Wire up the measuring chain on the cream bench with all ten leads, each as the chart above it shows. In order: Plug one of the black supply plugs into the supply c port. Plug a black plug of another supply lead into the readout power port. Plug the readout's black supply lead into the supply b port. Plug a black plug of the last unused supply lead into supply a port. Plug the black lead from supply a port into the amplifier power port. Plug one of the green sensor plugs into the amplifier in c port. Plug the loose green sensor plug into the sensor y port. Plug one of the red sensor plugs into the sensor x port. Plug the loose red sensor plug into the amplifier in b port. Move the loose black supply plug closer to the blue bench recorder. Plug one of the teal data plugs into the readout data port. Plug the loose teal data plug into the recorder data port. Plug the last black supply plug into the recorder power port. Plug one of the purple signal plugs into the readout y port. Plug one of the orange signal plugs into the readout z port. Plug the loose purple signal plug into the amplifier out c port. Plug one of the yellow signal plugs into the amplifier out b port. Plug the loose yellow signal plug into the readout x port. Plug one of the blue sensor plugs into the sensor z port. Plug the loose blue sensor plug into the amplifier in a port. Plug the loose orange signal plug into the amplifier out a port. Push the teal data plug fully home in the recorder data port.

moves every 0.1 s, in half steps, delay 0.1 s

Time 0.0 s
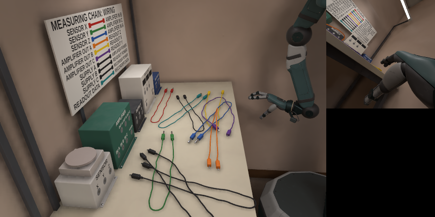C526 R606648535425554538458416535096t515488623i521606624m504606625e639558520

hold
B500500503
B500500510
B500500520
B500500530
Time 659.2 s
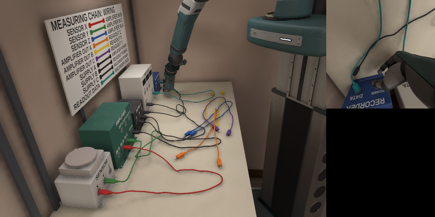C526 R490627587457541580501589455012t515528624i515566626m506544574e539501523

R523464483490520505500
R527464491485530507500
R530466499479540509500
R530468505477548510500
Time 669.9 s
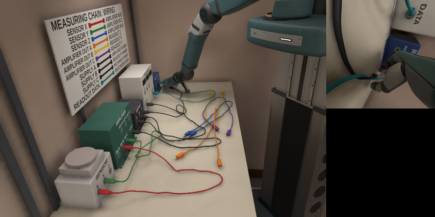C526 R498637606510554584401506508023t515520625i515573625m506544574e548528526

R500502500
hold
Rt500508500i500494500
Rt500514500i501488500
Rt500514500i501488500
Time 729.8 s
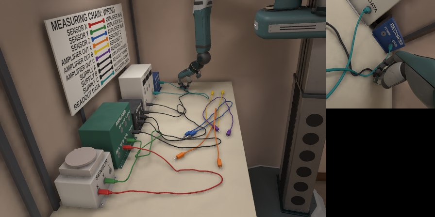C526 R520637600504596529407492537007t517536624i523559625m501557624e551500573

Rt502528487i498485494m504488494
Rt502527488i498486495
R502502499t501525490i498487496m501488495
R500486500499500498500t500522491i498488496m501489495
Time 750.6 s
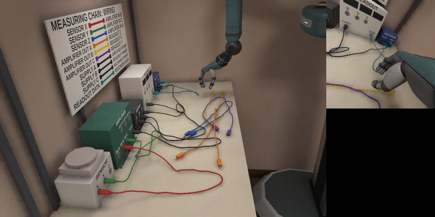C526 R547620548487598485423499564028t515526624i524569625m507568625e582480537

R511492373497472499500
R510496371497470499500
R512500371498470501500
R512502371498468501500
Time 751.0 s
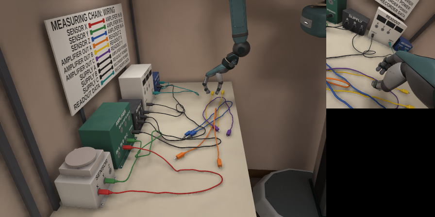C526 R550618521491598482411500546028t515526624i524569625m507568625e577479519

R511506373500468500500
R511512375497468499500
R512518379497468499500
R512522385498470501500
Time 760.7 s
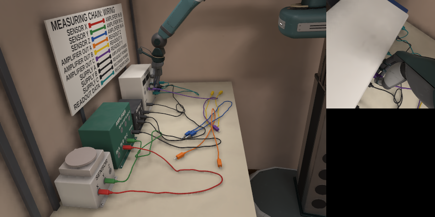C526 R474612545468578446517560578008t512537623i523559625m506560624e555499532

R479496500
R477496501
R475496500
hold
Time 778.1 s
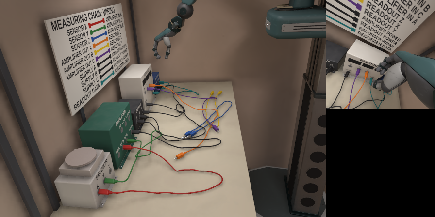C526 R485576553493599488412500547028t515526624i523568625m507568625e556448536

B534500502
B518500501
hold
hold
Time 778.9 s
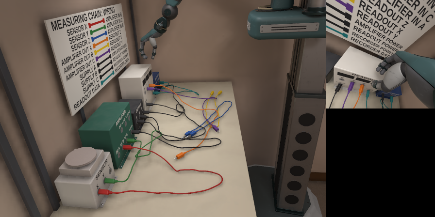C526 R474576556493599488412500547028t515526624i523568625m507568625e548448539

R505500496t500501500m500499500
R520510483500498500500t500503500
R541520469500496500500t501510498i500496499m500495498
R564530451500494500500t500503500i500499500m500498500
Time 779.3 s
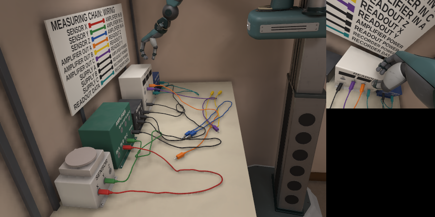C526 R477577553493599488411500546025t515527624i523568625m507567625e548447538

R579538438500492500500t501509498i500495500m500495499
R586542432500488500500t499495501i500501501m500502501
R588546427500486500500
R583548418499484498500
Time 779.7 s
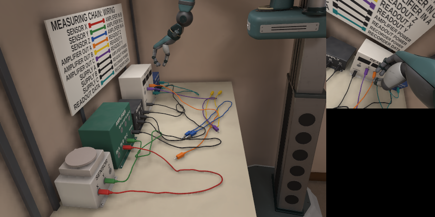C526 R494585540494599488408499539019t516531623i524565625m507565625e545449533

R577548411499482498500
R570550407500478500500
R564552403500474500500
R561554399499472498500
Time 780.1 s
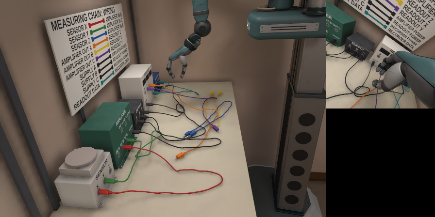C526 R511596521496599487403499525024t515527624i523567625m507567625e537458523

R560556402497472499500
R561560408498472501500
R563562413500470500500
R565562419499470498500
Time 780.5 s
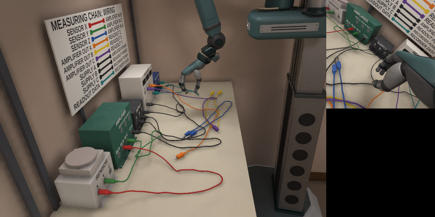C526 R525609502499599487400499503025t515527624i523567625m507567625e530474506

R563564426499472498500
R554564437498474501500
R543560449498480501500
R527550466498488501500
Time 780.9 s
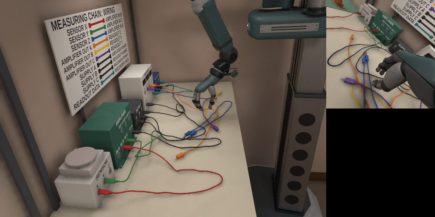C526 R537623487502599487402500483025t515527624i523567625m507567625e530492489

R514538483500492500500
R506522492
hold
hold
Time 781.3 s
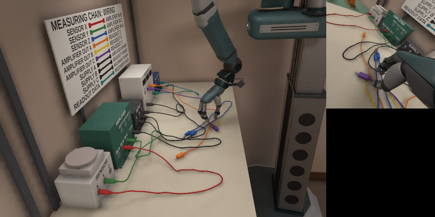C526 R540630484503599487403500478025t515527624i523567625m507567625e531498486

hold
R503504491500498500500t500501500i500499500
R509508481500494500500t501505499i500497499m500498499
R512512471500490500500t501500500i500499500m499500500
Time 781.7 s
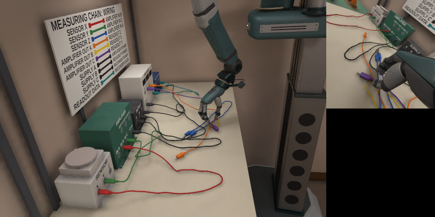C526 R541631482503599487403500475022t515529624i523565625m507566625e532499484

R513514469500488500500t501506499i500497499m500497499
R511520474500490500500t501511498i499495499m500495499
R505524484t501515496i499493498m500493498
R504524492t499494501i501503501m500502501
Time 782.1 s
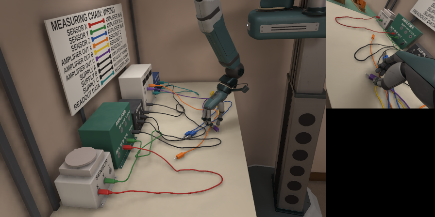C526 R543635477505599487405500469006t516539622i523560624m506561624e534503478

R501518497t499492502i501504501m500503501
R500516500500500500500t499489503
R501516502t500497502i500498500m500497500
R499516503t501508498i499491498m500491497
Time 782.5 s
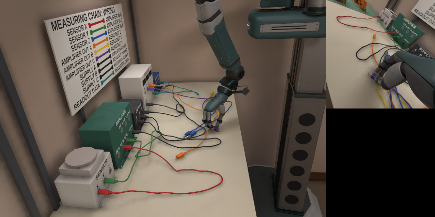C526 R543636476504599486405500469008t516540620i524563625m506563625e535504478

R499516504500502500500t501512497i498490497m499490496
Rt502519492i498488495m499487494
Rt502523489i498487495m499485493
Rt502523488i499490496
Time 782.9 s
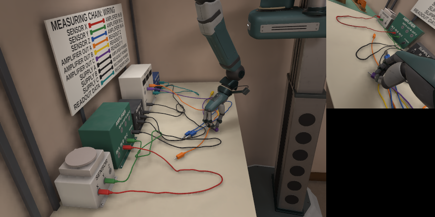C526 R543636477504599486405500469001t517543620i523556623m507561624e534504478

hold
hold
R497500499
hold
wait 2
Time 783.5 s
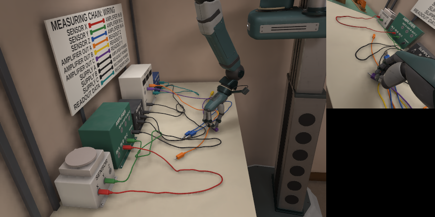C526 R543635476504599486405500469000t516543621i523555623m507559623e534503478

R500500500
hold
hold
hold
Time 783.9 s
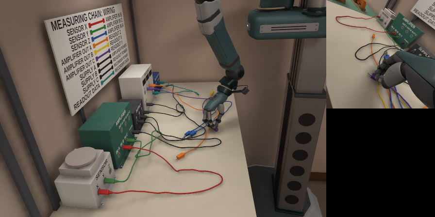C526 R543635476504599486405500469000t516543620i523555623m507560624e534503478

hold
hold
Rt502517491i499496498m499487494
Rt501505498i500503501m499494497
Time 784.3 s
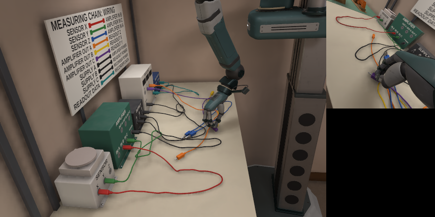C526 R543635476504599486405500469000t516545620i523553622m507561624e534503478

Rt499488503i501511503m500503500
Rt499481504i501514503m500507501
Rt499480504m500508502
Rt499487502
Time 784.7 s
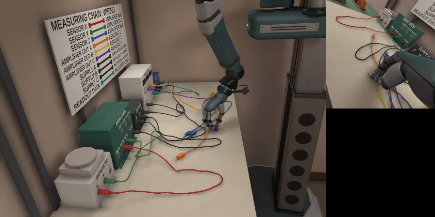C526 R543635476504599486405500469018t515532623i524565625m506565625e534503478

Rt500496500m500501500
Rt500501500i500499500
R501504502t500502500i500499500
R501512504
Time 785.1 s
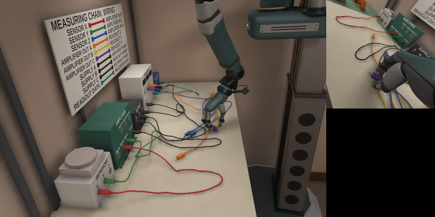C526 R543635477504599486405500469027t515525624i524567625m506567625e534504479

R499514504t500510500i500490500m500490500
R499508503t501507499i500497499m500497499
Rt500502500i500497500m500499500
Rt500503500i500496500m500502500
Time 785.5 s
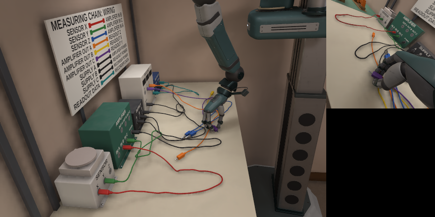C526 R543637477504599486405500469015t515532624i524562625m507564625e534506479

Rt500502501i500497501
Rt500503500i500496500
Rt500504499i499497499m500499500
Rt502519493i498489496m499491497
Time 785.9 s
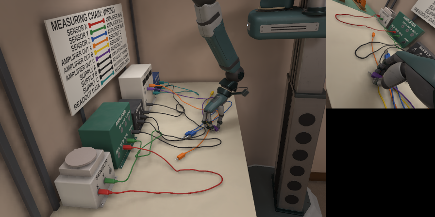C526 R543637477504599486405500469014t515533624i524559626m507564625e534506479

Rt504531486i497483493m499485494
Rt505534482i496481491m499483492
R502502499i496481492m499484493
hold
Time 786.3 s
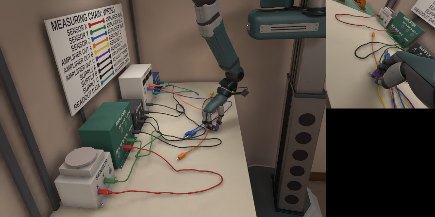C526 R543637477504599486405500470008t514537623i523559625m507562624e534506479

Rt506533483i497480492
hold
Rt505532484i494481492
Rt505531485i494482493
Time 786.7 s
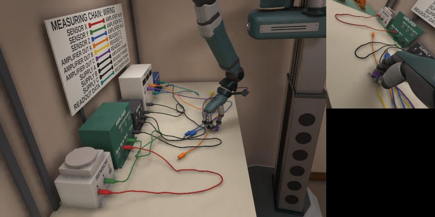C526 R543637477504599486405500470007t514537623i526557625m507562624e534506479

R500490500t505529487i495483493m499485494
R498470501499502498500t505527488i497483493m499486495
R491450499496508495500t504526489i496484494m498487495
R480436498493518492500t504524490i496486494m498489495
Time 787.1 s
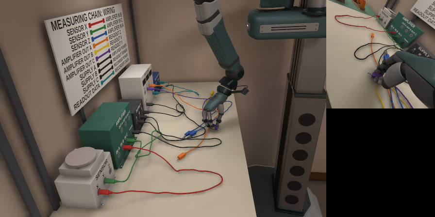C526 R542633477505599486404501471008t514536624i525557626m507561625e534499479

R467432495489528485500t503522492i496488496m499490496
R455434495485540479500t503520493m500491496
R446434496483546478500t503519493i498488496
R442434495482550476500t503518494i498489496m499492497
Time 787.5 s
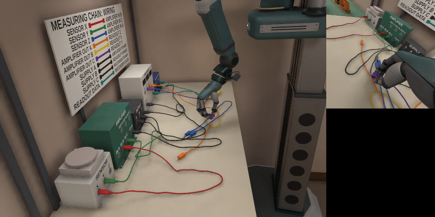C526 R535618476512596474401511495009t514536624i524558626m506561625e536478485

R440442496482552476500t503517494m499493497
R440452496482552476500t503516494i499490496
R440466496483552478500t503516495
R440480496483552478500i498491497m500494498
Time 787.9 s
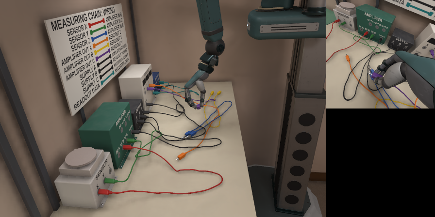C526 R522606473515588455409530530009t514535624i524557626m506561625e540463491

R440492496485552478500t503518494i497490497m500493497
R440498496485554478500
R440500496487554479500
R438502496487554479500t502515494i498490496m500494497
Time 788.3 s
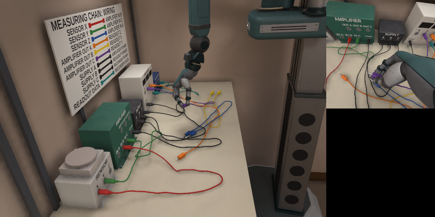C526 R509604471507580440435549558009t514536624i524558626m506561625e539462493

R437500494490554480500t502514495i499491496
R439498492490556480500i499492497m500495498
R439498492492556481500t503517495i498491497m499493498
R439496492492556481500t503521492i497489496m499491496
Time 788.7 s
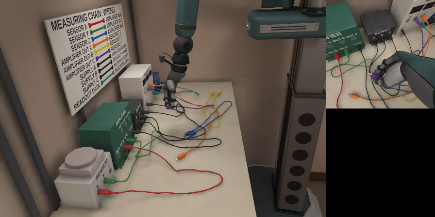C526 R495604469493575434472562573009t514535624i525558626m507561625e538465493

R439496492495556483500
R440496489497554482500t503519493
R443502491498548486500t503518493m499492497
R446510494499538490500
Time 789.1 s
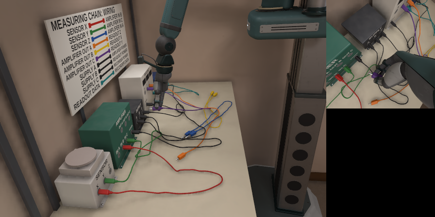C526 R481603466476575438512566575009t514536624i524558626m506561625e535471492

R452522500500526494500i498489496
R457534503499516496500
R464536505500508500500
R473530506500504500500
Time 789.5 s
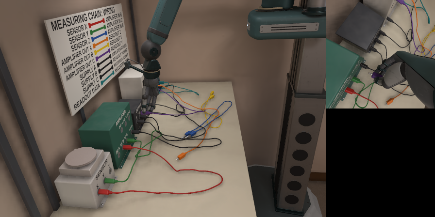C526 R470609466469576443528565571009t514536624i524558626m506561625e532481492

R485518505
R494508502
hold
hold
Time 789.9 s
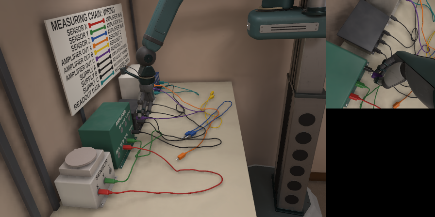C526 R467612467468576443529565571009t514536624i524558626m506561625e531485493

hold
R497500503499498504500
R491502505499494509500
R487502506499492509500
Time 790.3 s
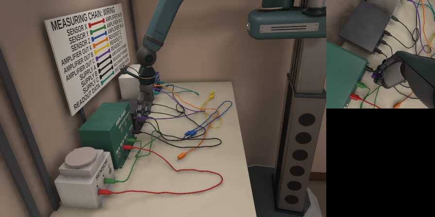C526 R466613468467574442525566571009t514536624i524558626m506561625e530485493

R487502506498494507500t504522491i498487495m500490496
R489500504500502500500t505533484i496481492m500484493
R489496499501508496500t506536481i496480491m499483491
R489496499501506496500i496479491m498482491
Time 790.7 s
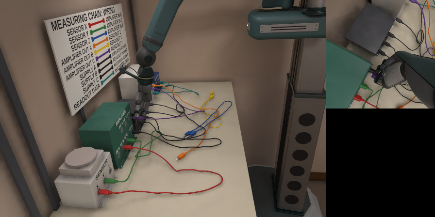C526 R463613468466574442525567570008t513537624i524558626m507561625e530486494

R487498500
R488498502t508536481i492482492
R487496500
R485496500
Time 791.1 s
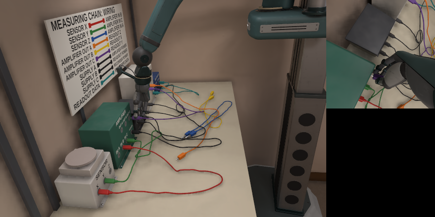C526 R461612468467575442526566571007t508537623i523556626m503561625e530487494

R484498501t514536481i497480491
R483498499
R481498500
R479498500
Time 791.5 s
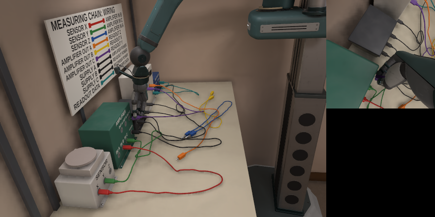C526 R460612468467575443526566571006t503538622i516557626m502561625e529489494

R477496499t520535482i503479490
Rt517534483i503479491m503482491
R480496496499502503500
R497500499t507527486i498496499m501474487
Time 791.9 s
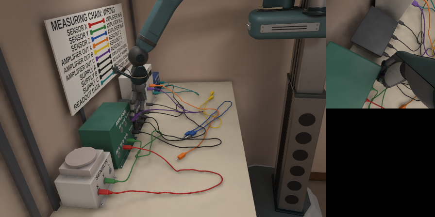C526 R459612468467575443527565571000t512546621i522542620m506566627e529490494

R504498499t507526486i498497499m499475489
R506500500
Rt508527485i498493496m498474487
hold
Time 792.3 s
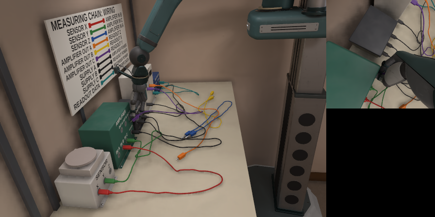C526 R459612468466575443526566570000t513547620i523544621m506567628e529488494

R500500500
Rt506525486i497495497m493471486
hold
hold
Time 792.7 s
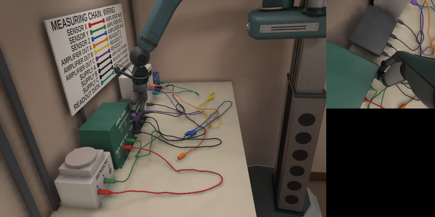C526 R460612468466575443526566570000t513547621i523543621m512568628e529488494

hold
Rt508526485
R500500500t507522488m493477490
R508498500t503510496i499498499m496489496
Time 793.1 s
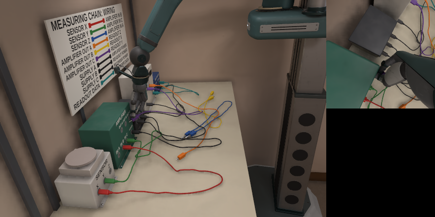C526 R460612468466575443526566570000t513547621i523543621m510568628e529488494

R518496499500498500500t500499500i500501500m501500500
R532492496500496500500t500497500i501503500m503502500
R545488497t501499500i500501500m503500500
R564488503500498500500t501498500i501502500m502501499
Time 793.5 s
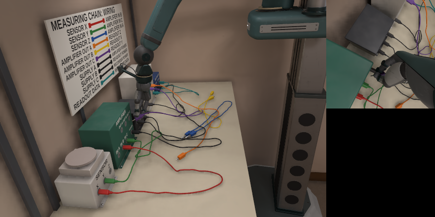C526 R466610467467574442525566571000t511545621i523545621m511571629e531483493

R579488511500496500500t501491501i502511501m501504498
R594488519t503484503i502514503m497506497
R607488528501498497500t503484503i501516503m496503497
R608490531501498497500t502489502i501513503m496496499
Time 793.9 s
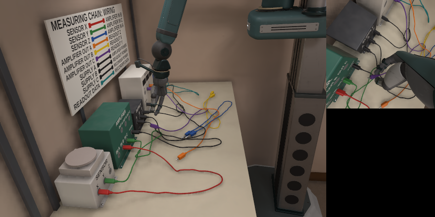C526 R483608471468574441523566571017t513534623i525556623m510576626e534473493

R604490531t501494501i499509502m497493500
R587492525500498500500t501497501i499505501
R567494519i499503501m499497500
R539496511
